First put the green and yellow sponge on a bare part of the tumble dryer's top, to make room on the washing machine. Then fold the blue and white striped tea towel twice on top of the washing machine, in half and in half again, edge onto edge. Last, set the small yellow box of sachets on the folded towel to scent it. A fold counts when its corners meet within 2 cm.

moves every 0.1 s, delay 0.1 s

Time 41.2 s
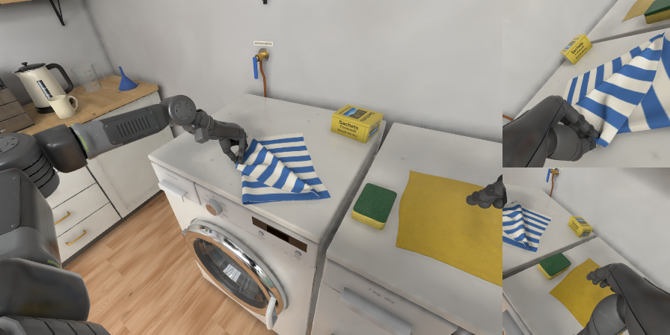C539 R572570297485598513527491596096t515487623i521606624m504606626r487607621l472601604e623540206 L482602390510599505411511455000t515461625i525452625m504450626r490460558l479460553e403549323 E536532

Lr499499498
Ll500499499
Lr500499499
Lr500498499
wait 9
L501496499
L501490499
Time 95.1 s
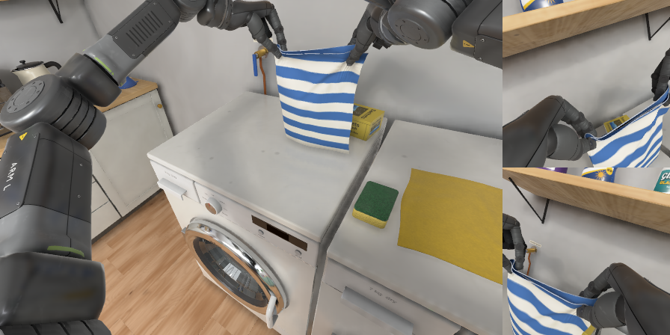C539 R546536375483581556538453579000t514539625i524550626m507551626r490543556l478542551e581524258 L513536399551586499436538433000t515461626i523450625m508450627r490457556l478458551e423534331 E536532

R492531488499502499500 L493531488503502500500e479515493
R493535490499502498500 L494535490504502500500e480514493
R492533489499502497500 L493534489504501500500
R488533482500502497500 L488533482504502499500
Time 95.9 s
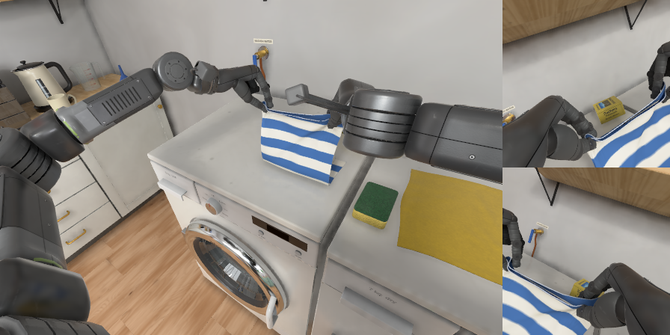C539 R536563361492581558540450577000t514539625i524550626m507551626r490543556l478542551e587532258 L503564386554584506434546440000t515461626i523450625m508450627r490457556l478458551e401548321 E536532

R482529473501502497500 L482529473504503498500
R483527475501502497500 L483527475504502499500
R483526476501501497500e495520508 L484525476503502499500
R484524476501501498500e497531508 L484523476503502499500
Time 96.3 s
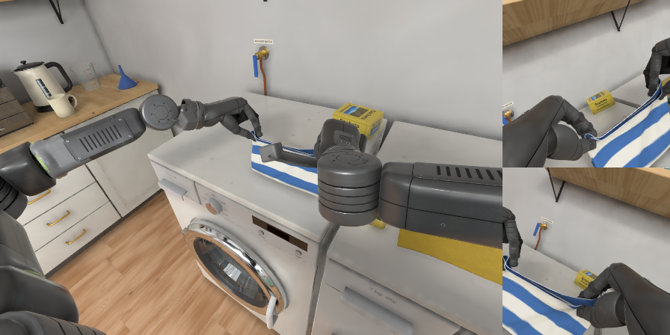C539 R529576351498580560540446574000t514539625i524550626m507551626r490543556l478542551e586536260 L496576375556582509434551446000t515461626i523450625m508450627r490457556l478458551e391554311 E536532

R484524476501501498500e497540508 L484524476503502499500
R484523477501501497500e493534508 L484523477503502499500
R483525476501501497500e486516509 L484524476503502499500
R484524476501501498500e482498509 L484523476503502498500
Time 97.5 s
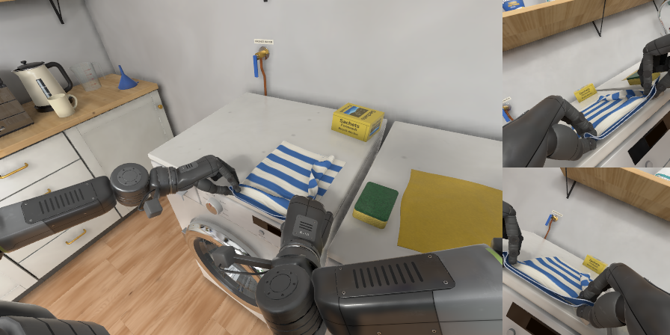C539 R514598331505578562538441571000t514539625i524550626m507551626r490543556l478542551e575549268 L481598355560579514433559455000t515461626i523450625m508450627r490457556l478458551e378563289 E536532

hold
L500498500
L499498500
hold
hold
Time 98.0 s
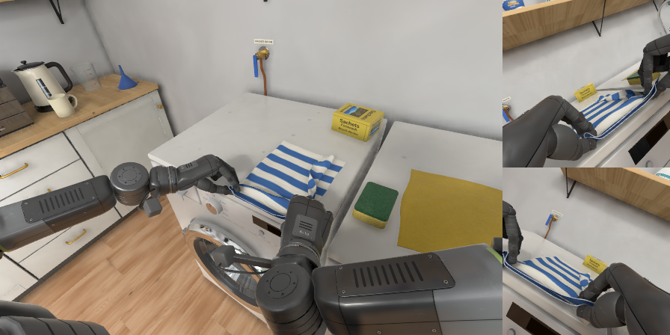C539 R514598331505578562538441571000t514539625i524550626m507551626r490543556l478542551e575549268 L481598355560579513433559455000t515461626i523450625m508450627r490457556l478458551e378563289 E536532

hold
L499501498t502480492i499506497m497509494r500500501
L497504496t501493497i500496500m498498497r500502503l500500502
L497506494t500508499i499492499m500488498r500501505l501503505
L497505494t500514500i500486501m499486499r500502505l500502504
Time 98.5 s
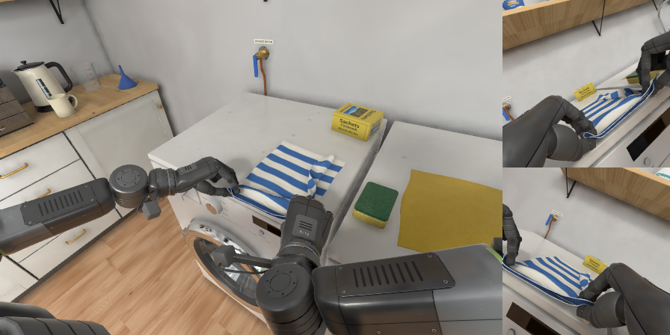C539 R514598331505578562538441571000t514539625i524550626m507551626r490543556l478542551e575549268 L480600354560579513433559455000t515460625i524447625m507447626r490458558l478459552e378564288 E536532

L497504493t500517500i500484500m499484500l500501503
L497502491t500509499i501490500m499491500r500500502l500500502
L494500488t500503499r500500502
L492496485r500500502l501500502
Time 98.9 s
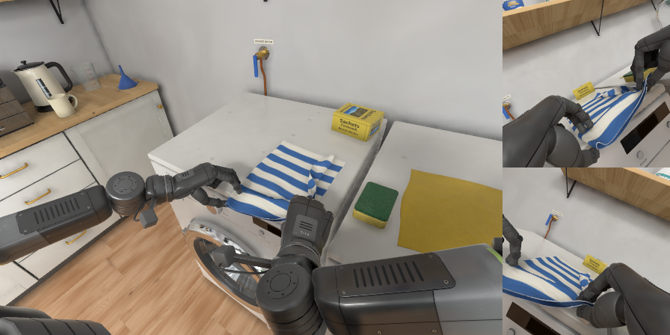C539 R514598331505578562538441571000t514539625i524550626m507551626r490543556l478542551e575549268 L479602352560579514433559455029t515475624i524431625m506431625r490459562l478461557e377565285 E536532

L491488485t500499500r500500502
L492481486500501501500t500497500i500502500m500502500r500500503l500500502
L495477494499503502500t500498500i499500500m500501500
L498476503498505505500t501493499i499503499m500503499r500500499l500500499
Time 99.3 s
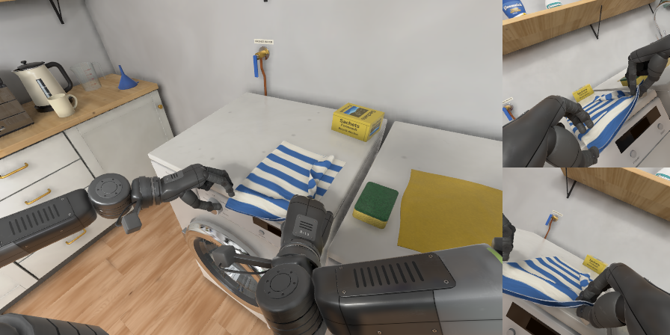C539 R515598331505578562538441571000t514539625i524550626m507551626r490543556l478542551e576549268 L475598347560579513433559455028t515474624i524432625m506432625r490459565l479461559e375564278 E536532

L502474513498508508500t500501500i500500501m500500501r500501500l501500500
L508474519498510509500t500496500i500502500m500502500r500500499
L519478526500512510500t499501501i500500501m500501501r500500501
L528485530503514510500t500499500i500502500m500502500
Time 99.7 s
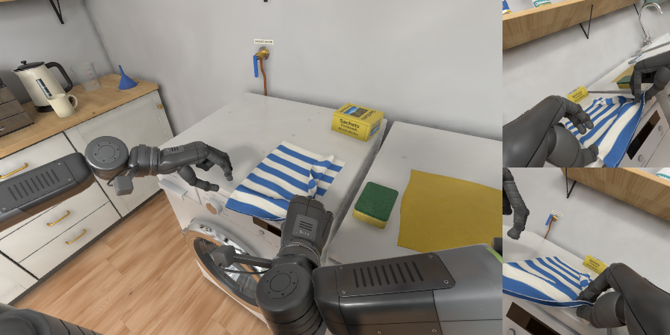C539 R515598331505578562538441571000t514539625i524550626m507551626r490543556l478542551e576549268 L475588351553585505423551461023t515472624i523433626m506433625r490460565l479461559e377558286 E536532

L534490533504514510500t501493498i500505499m500505499r500500498l500500499
L535492533504514510500t500501500i500501500m500501500r500500501l500500501
L537495532505514510500m500499500r500500501l500500501
L539497530505514510500
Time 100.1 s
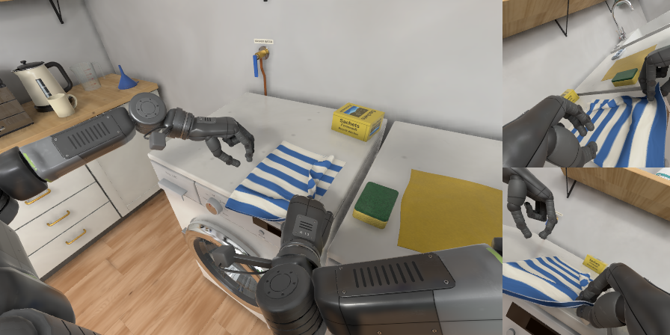C539 R514598331505579562538441571000t514539625i524550626m507551626r490543556l478542551e575549268 L487584364540592499410539480015t516467623i523437625m506437625r490460565l479461559e390554309 E536532

L537501525507514508500e544490538
L534502520508514505500
L533503518509515503500
L533506517509515503500
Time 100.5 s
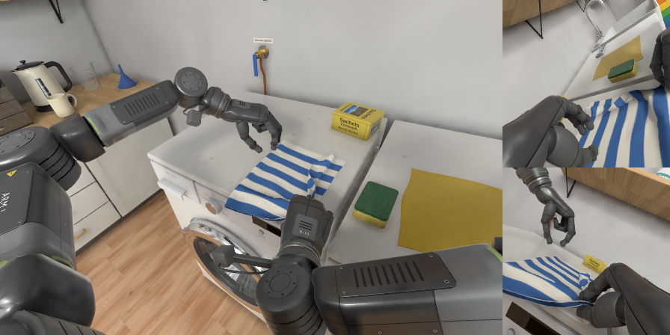C539 R514598330505578562538441571000t514539625i524550626m507551626r490543556l478542551e575548267 L504584376529596501404529506022t515472624i523435626m506435625r490460566l479461560e409550326 E536532

L535508516510515503500
L536509515510515503500
L533508514509514502500e548500516
L529507512507512502500
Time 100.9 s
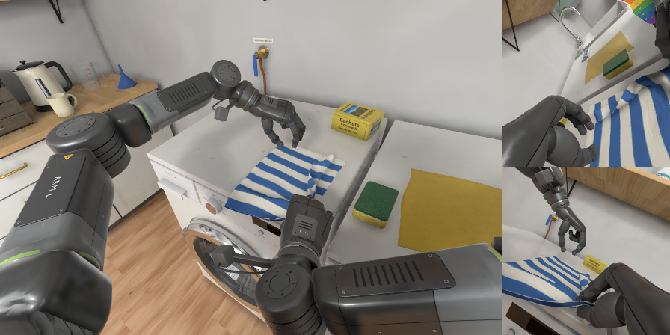C539 R514598330505579562538441571000t514539625i524550626m507551626r490543556l478542551e575548268 L518588384526596507407523531022t515472624i523435626m506435625r490460566l479461560e428550335 E536532

L522504509506509502500
L515504505504506502500
L507501502503503501500
L503499500
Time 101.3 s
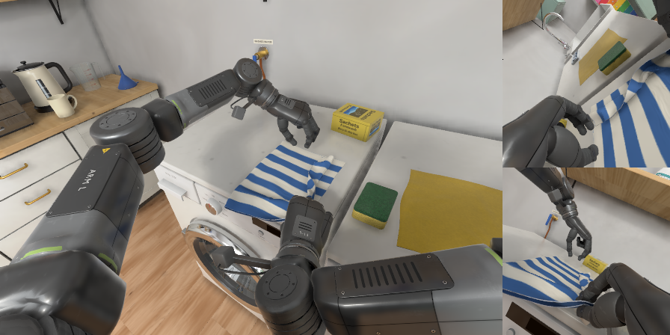C539 R514598330505579562538441571000t514539625i524550626m507551626r490543556l478542551e575549268 L526591388524596511411518543022t515472624i523435626m506435625r490460566l479461560e443550339 E536532

L500498499
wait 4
L500498498
hold
L501498498
hold
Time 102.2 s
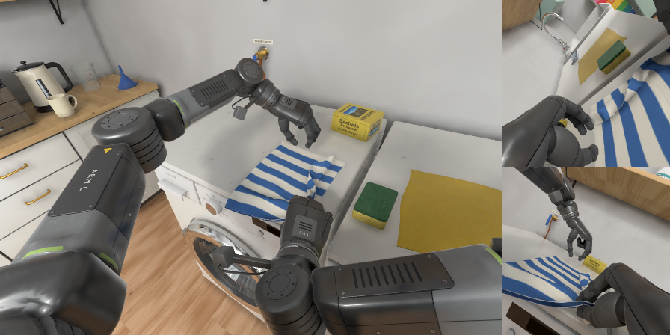C539 R514598331505578562538441571000t514539625i524550626m507551626r490543556l478542551e575549268 L527591388524596512412517543022t515472624i523435626m506435625r490460566l479461560e444550339 E536532

hold
L500501495498502502500
L499504492497504504500
L499507489495506506500
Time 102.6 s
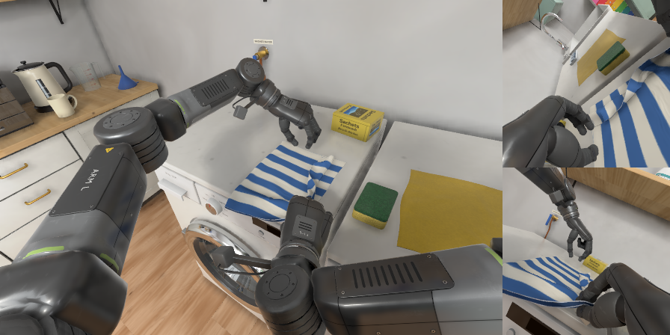C539 R514598331505578562538441571000t514539625i524550626m507551626r490543556l478542551e575549268 L527592387523597509412516545022t515472624i523435626m506435625r490460566l479461560e444550339 E536532

L499508487495507507500
L499509487494507508500
L499508489495506507500
L499508492497504505500
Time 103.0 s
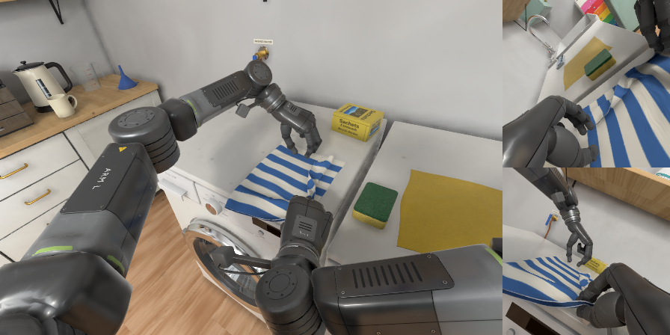C539 R514598331505578562538441571000t514539625i524550626m507551626r490543556l478542551e575549268 L526596383514599500415512552022t515472624i523435626m506435625r490460566l479461560e450551340 E536532

L499509494499503502500
L499510496
L500509498t500503500i500497499m500497500
L502505498500500501500
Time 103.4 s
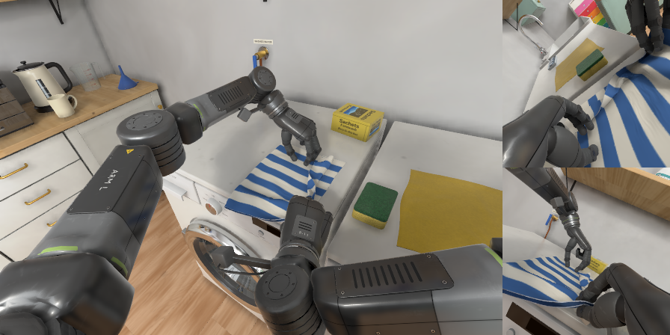C539 R514598331505578562538441571000t514539625i524550626m507551626r490543556l478542551e575549268 L525600381511599498417510555022t515472624i523435626m506435625r490460566l479461560e452553340 E536532

L503501497501500502500i500497500
L504500496t500505500i500496500m500497500
L503499497499500499500t500505500m500496500
L501498498496500494500t500506500i500496500m500496500e500503500
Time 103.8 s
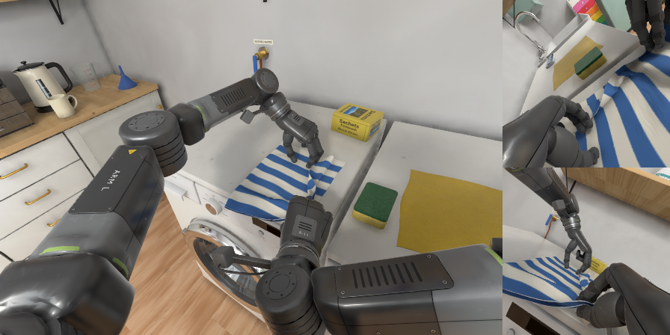C539 R514598331505578562538441571000t514539625i524550626m507551626r490543556l478542551e575549268 L526601380509600499417508555031t515476624i523430625m506431625r490460566l479461560e453553340 E536532

L500497499493500489500t500505500m500497500
L499496499491500486500t501507500i500495500m500496500
L499496499491500486500t501507501e500520499
L500496498492500488500t501509501i500494500m500494500e501520498
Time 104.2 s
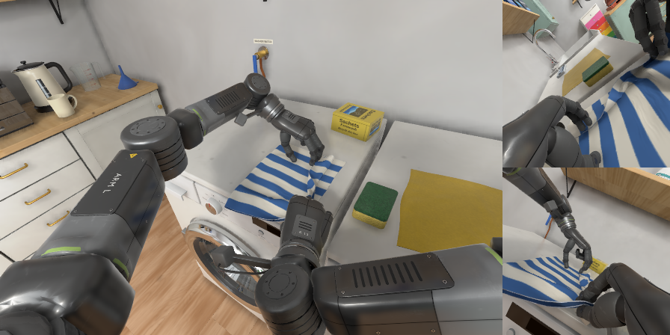C539 R514598331505578562538441571000t514539625i524550626m507551626r490543556l478542551e575548268 L527600380524596488419527553042t515482624i523425625m506426625r490460566l479461560e453556340 E536532

L501497498494500490500i500497500m500496500e503517499
L501498498496500493500t500510500i500495500m500494500
L502499497497500496500t500507500i500497500m500497500
L503499496t500511499i500494500m500494500
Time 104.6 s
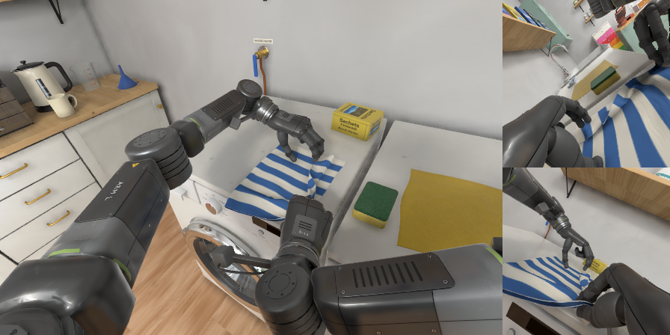C539 R514598330505578562538441571000t514539625i524550626m507551626r490543556l478542551e575548268 L527598380535592482423540550052t515488624i523421625m506421625r490460566l479461560e453561339 E536532

L503500496500500501500t500508499i500497500m500497500
L504501496502500504500t501511499i500494500m500494500
L504502496504500506500t501509500m500496500
L505502495506500508500t501511500i500494500m500495500
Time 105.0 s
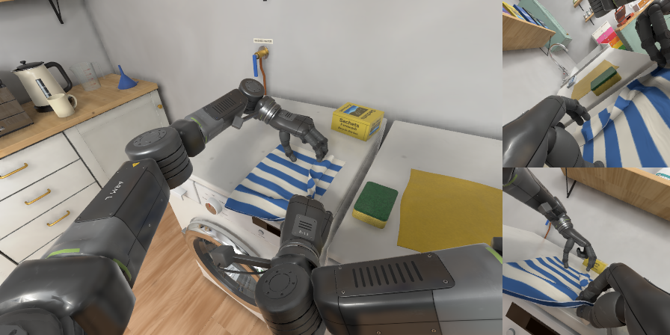C539 R514598330505578562538441571000t514539625i524550626m507551626r490543556l478542551e575548268 L529598379534592482423539550064t515494624i523415625m506415625r490460566l479461560e453561339 E536532

L505503495507499510500i500497500
L505504495507500511500t501511499i500495500m500495500
L505505495506500511500
L505504496506500510500t501508499i500495500m500495500
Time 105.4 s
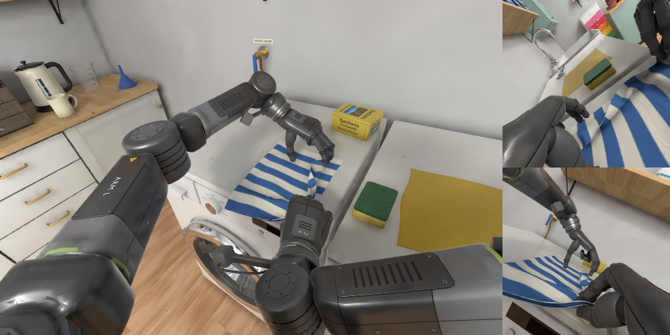C539 R514598331505578562538441571000t514539625i524550626m507551626r490543556l478542551e575548268 L530599378521597491419523553078t515503624i524409625m506410625r490460566l479461560e453558340 E536532

L505503496506500508500i500496500m500496500
L504502496505500506500t500506499i500495500m500495500
L504501495503500505500t500503499m500496500
L503500496t500503499i500496500m500495500
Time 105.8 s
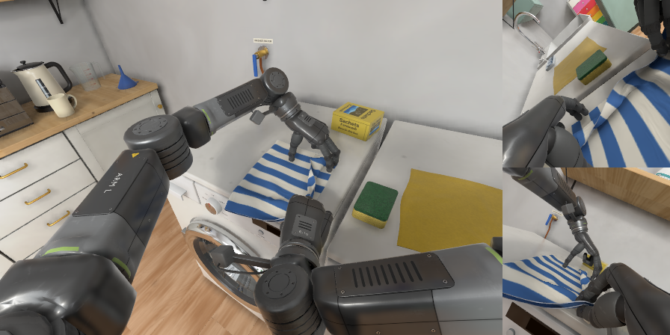C539 R514598330505579562538441571000t514539625i524550626m507551626r490543556l478542551e575548268 L532601376508600499417507555094t515512623i524402625m507403625r490460566l479461560e455555340 E536532

L503499497501500501500t500501500i500497500
L502499497t499497501
L501497498t500495502
L500491498t500494502
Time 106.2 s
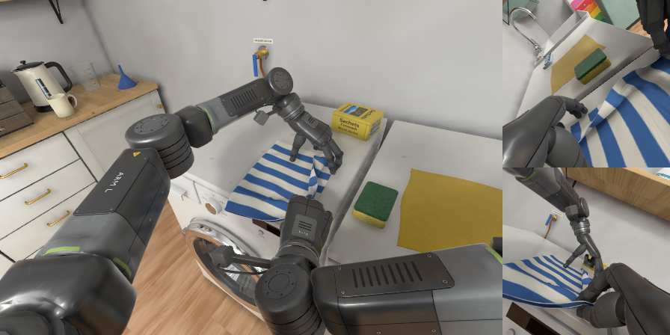C539 R514598330505578562538441571000t514539625i524550626m507551626r490543556l478542551e575548268 L533601376506600500417505555096t515512623i524399625m507399625r490460566l479461560e455555340 E536532

L500484499t500493501i500504500m500503500
L496476500t500489500i500509500m500509500
L491472502t500489500i500513500m500512500
L486473504t500489500i500512500m500512500
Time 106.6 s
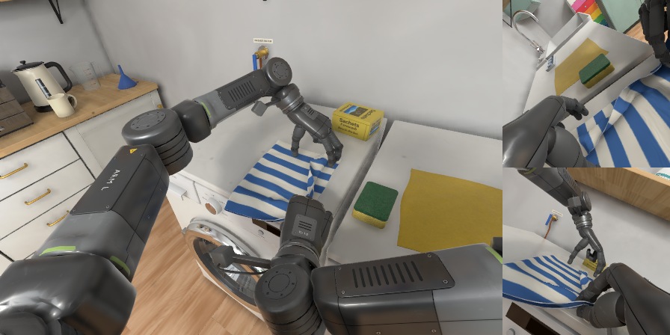C539 R514598330505578562538441571000t514539625i524550626m507551626r490543556l478542551e574548268 L532594376506600500417505555080t515501625i524406625m507405625r490460566l479461560e455553340 E536532

L485479505t500497500i500502500m500502500
L490488503t500491500i500504500m500504500r500500498l500500498
Lt500496500m500503500r499500500l500500499
L500499498t500496500i500504500r500500499
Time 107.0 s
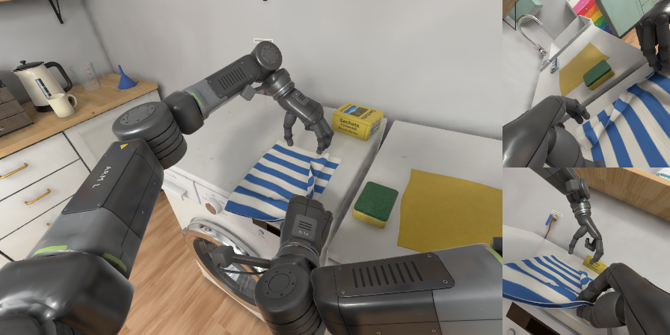C539 R514598330505578562538441571000t514539625i524550626m507551626r490543556l478542551e575548268 L527587378507600500416505555063t515492625i524414625m507413625r490460565l479461559e453549340 E536532

Lt499500500i500501500r500500501l500500501
Lt500501500
hold
Lt500498500i500503500m500503500
L500501498498499498500t500496500i500505500m500505500
L500504497496497494500t500496500i500505500m500505500
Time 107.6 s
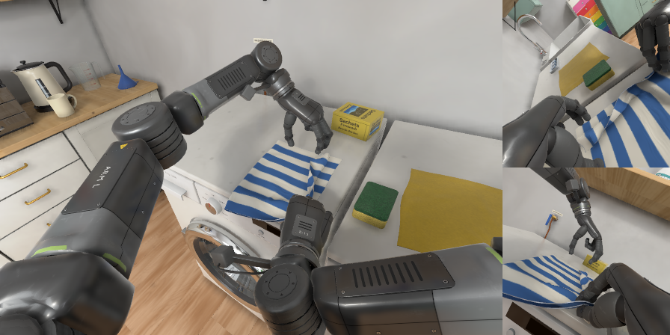C539 R514598330505578562538441571000t514539625i524550626m507551626r490543556l478542551e575548268 L527587378507600500416505555059t515491625i524417625m506416625r490460566l478461560e453549339 E536532

L500508497494495490500t500496500i500504500m500505500
L501510496492495488500t500496500
L501512495491494486500t500496500i500502500r500500499
L501511495491494486500t500499500r500501500e484519498
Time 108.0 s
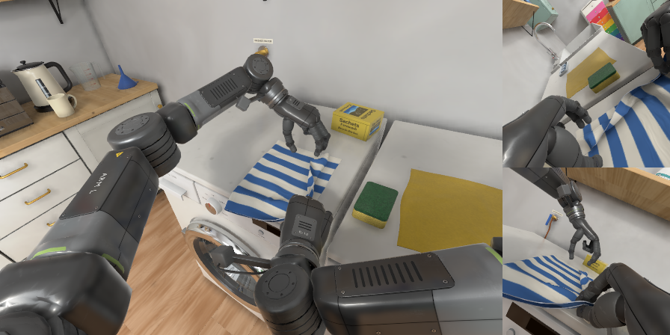C539 R514598330505578562538441571000t514539625i524550626m507551626r490543556l478542551e575548268 L528591377519598492415520549048t515486625i524422625m506422625r490460566l478461560e448555340 E536532

L500509496492494487500t500497500i500502500m500502500r500500499e486517498
L502507496494496489500t499500500i500499500m499500500r500500501e491514498
L503507496496497493500i500499500m500499500
L506505495498499497500t500501500m500499500
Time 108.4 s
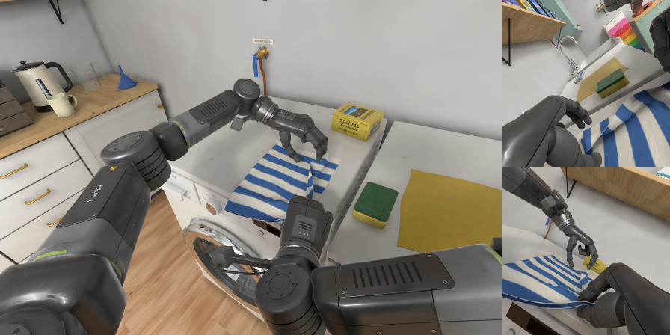C539 R514598330505578562538441571000t514539625i524550626m507551626r490543556l478542551e575548268 L529595376537591484417541539044t515483625i524424625m506424625r490460566l478461560e442562338 E536532

L509503495
L511501495
L511500495
L511499496
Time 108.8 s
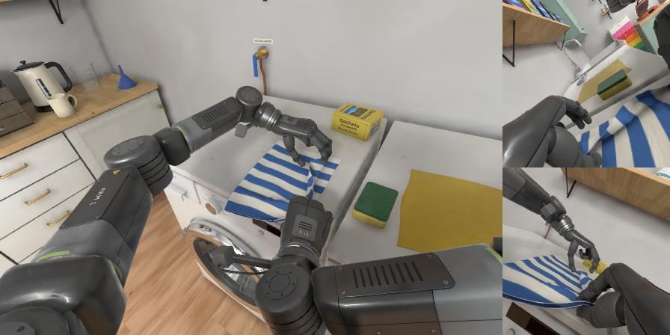C539 R514598330505578562538441571000t514539625i524550626m507551626r490543556l478542551e575548268 L532597374540590482418544537046t515484625i524423625m506423625r490460567l478461560e443564338 E536532

L511499498
L511498500
L510498502
L509498504
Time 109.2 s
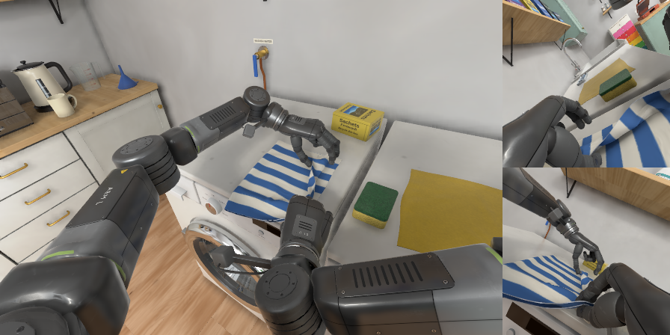C539 R514598330505578562538441571000t514539625i524550626m507551626r490543556l478542551e575548268 L537597374540590482418544537046t515484625i524423625m506423625r490460567l478461560e446564339 E536532

L509499505r500500499
L509499506
L508498506
L507498506
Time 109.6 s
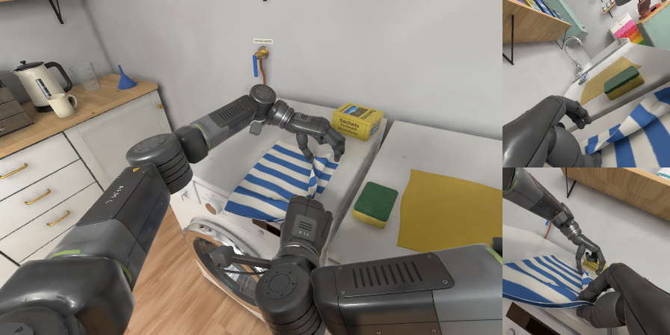C539 R514598330505578562538441571000t514539625i524550626m507551626r490543556l478542551e575548268 L540597376540590482418544537046t515484625i524423625m506423625r490460566l478461560e453564339 E536532

L505498503
hold
hold
hold
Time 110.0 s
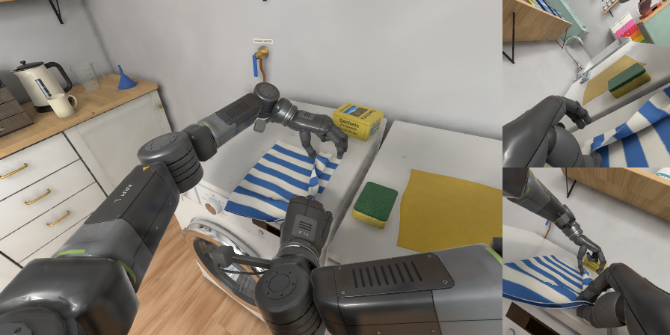C539 R514598330505578562538441571000t514539625i524550626m507551626r490543556l478542551e575548268 L542597378540590482418544537046t515484625i524423625m506423625r490460566l478461560e457564339 E536532

L504497499
L508496499
L511496497
L510496497
L510496496
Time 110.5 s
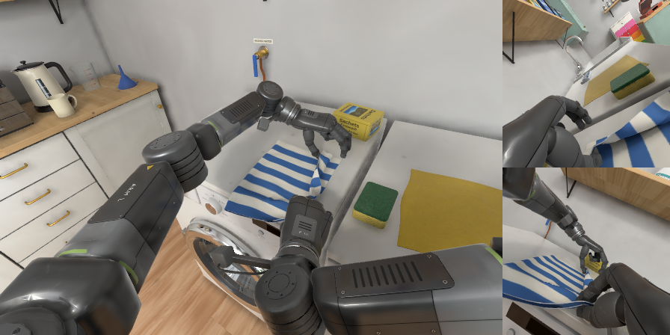C539 R514598330505578562538441571000t514539625i524550626m507551626r490543556l478542551e575548268 L545596378540590482418544537046t515484625i524423625m506423625r490460566l478461560e460563339 E536532

L509496495
L508498494501499502500
L508499493503499505500
L509500493504500507500
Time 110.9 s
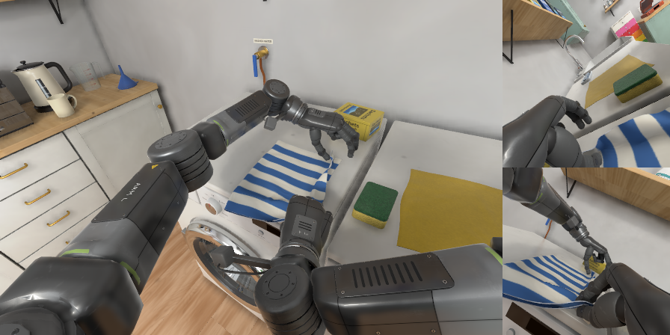C539 R514598330505578562538441571000t514539625i524550626m507551626r490543556l478542551e575548268 L549596377539590483417543537046t515484625i524423625m506423625r490460566l478461560e462563339 E536532

L509501492503500508500
L509502492502500506500e509492499
L507502493502500504500e506494500
L507501494
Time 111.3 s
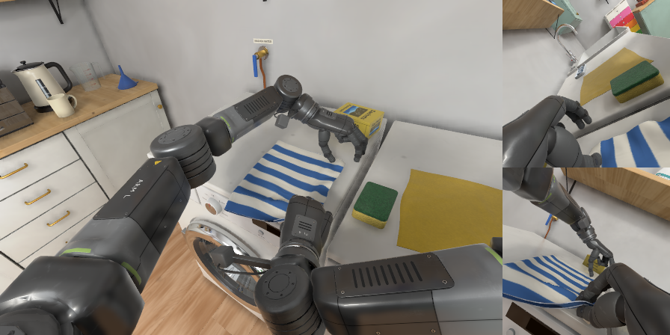C539 R514598330505578562538441571000t514539625i524550626m507551626r490543556l478542551e574548268 L552597375530595486414533538046t515484625i524423625m506423625r490460566l478461560e465560339 E536532

L507502493
L505500495
L502499497
hold
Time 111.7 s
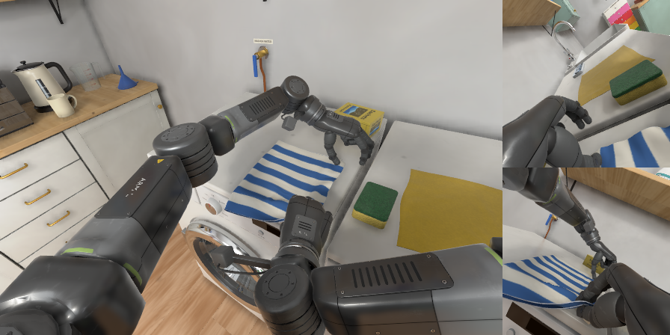C539 R514598330505579562538441571000t514539625i524550626m507551626r490543556l478542551e574548268 L555598373528595488413531539046t515484625i524423625m506423625r490460566l478461560e466560338 E536532

hold
L499489498
L496480498t500503500i500497500m500497500
L485477500500497500500t500508500i500492500m500492500
L473480502500493500500t500509500i500491500m500491500
